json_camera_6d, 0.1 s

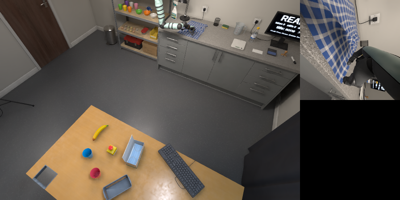R 633 -967 2360, 57 73 39, 52 -68 51, 23, tips 15 20 125, 23 73 126, 5 44 74, -11 40 66, -27 38 60. Base. Camera 1442, 0 -59 -80
{"arm": {"position": [0.633, -0.967, 2.360], "rotation": [-0.638, 0.089, 0.765, 0.521, -0.682, 0.514], "gripper": 0.023, "thumb": [0.015, 0.020, 0.125], "index": [0.023, 0.073, 0.126], "middle": [0.005, 0.044, 0.074], "ring": [-0.011, 0.040, 0.066], "little": [-0.027, 0.038, 0.060]}, "base": [0.000, 0.000, 0.000]}

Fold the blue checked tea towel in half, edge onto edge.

{"arm": {"position": [0.652, -0.955, 2.358], "rotation": [-0.650, 0.062, 0.757, 0.524, -0.684, 0.506], "gripper": 0.023, "thumb": [0.015, 0.020, 0.125], "index": [0.023, 0.072, 0.126], "middle": [0.005, 0.043, 0.074], "ring": [-0.012, 0.040, 0.065], "little": [-0.027, 0.037, 0.059]}, "base": [0.000, 0.000, 0.000]}
